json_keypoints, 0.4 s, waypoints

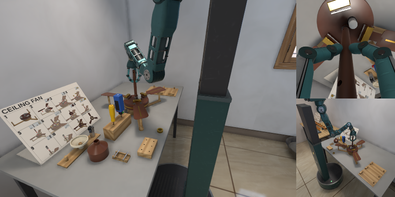R 370 -248 968, 0 2 -100, -30 95 2, 14, tips 0 -15 151, 13 8 150, -13 8 150. Base. Camera -65 596 1249, 34 -85 -41, -93 -36 -3
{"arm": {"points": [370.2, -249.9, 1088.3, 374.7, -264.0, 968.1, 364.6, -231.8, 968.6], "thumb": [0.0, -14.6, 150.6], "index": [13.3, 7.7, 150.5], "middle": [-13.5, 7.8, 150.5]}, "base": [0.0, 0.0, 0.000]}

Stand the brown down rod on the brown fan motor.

{"arm": {"points": [370.0, -250.0, 1079.9, 372.8, -257.9, 959.8, 366.6, -238.4, 960.1], "thumb": [0.0, 6.9, 137.8], "index": [-12.7, -9.3, 130.4], "middle": [12.5, -10.2, 130.5]}}
